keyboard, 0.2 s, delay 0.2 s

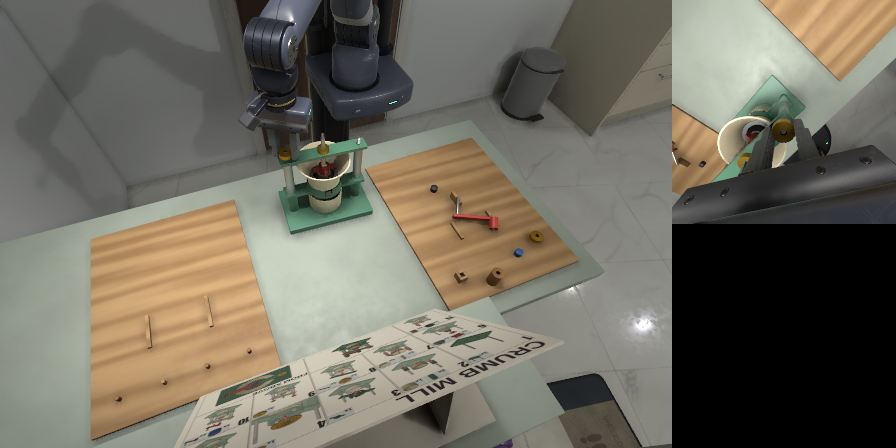R -101 534 559, -1 100 -1, -98 0 21, 29. Base. Camera 1582, 0 82 58, 100 0 0

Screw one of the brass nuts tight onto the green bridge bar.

> s1 i1 e6 x29
